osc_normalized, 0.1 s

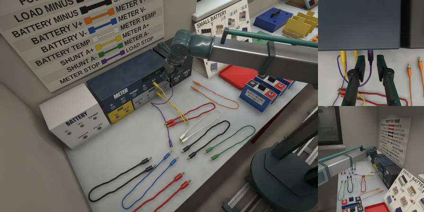R 476 -706 140, 1 -37 -93, -100 -1 -1, 23. Base. Camera 850 -234 700, -33 -51 -80, -79 61 -6

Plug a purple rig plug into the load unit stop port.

[0.035, 0.059, 0.013, 0.005, -0.002, 0.132, 0.52, 0.000, 0.000, 0.000]
